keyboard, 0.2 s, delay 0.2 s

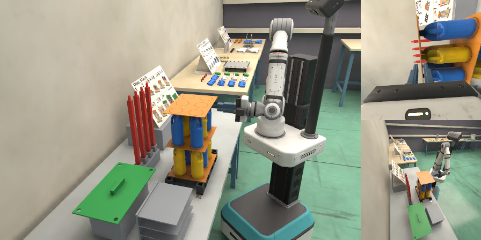R 157 483 1119, -95 0 32, 0 100 0, 14. Base. Camera 868, -2 43 90, 100 5 0

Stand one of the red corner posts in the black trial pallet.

> r24
